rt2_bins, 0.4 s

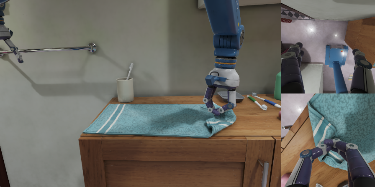R 467 -628 35, 0 8 -100, 68 73 6, 0, tips 0 6 134, 12 -2 135, -12 13 144. L 659 225 220, 0 0 -100, 0 -100 0, 126, tips 0 75 145, 12 -74 147, -12 -74 147. Camera -153 -452 267, 96 11 -25, 10 -99 -5

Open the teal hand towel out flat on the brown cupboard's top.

0 122 93 146 140 107 135 255 128 128 128 128 128 128 128 128 128 128 128 128 128 128 128 0 128 128 128 128 128 128 128 128 128
